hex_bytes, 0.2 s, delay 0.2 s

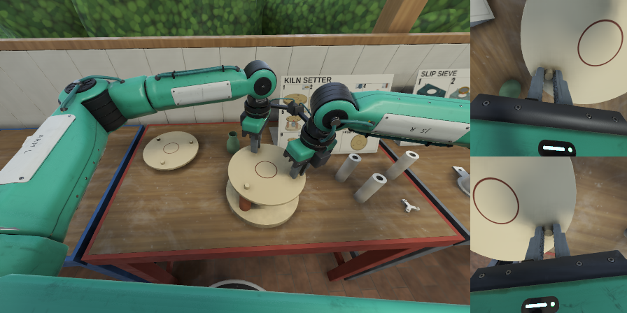R 173 385 301, -4 100 3, 90 2 43, 16. L 65 384 404, 5 100 -5, -41 -3 -91, 16. Base. Camera 1346, 0 73 68, 100 0 0

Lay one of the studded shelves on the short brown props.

7FA7FD836800800800FF17F67FB835800800800FFF800800800
